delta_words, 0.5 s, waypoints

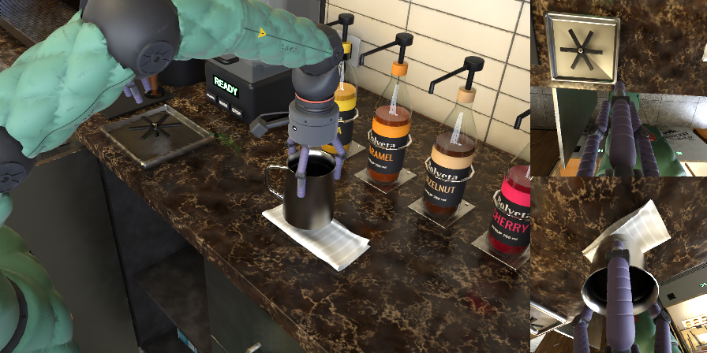R 80 563 791, 0 100 0, 62 0 -78, 85. L -258 486 986, 20 96 17, 94 -14 -32, 33. Camera 681, 0 58 82, 100 0 0

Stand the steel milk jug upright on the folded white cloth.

R right 16 down 33 near 13 tipaway 0 close 24 L right 0
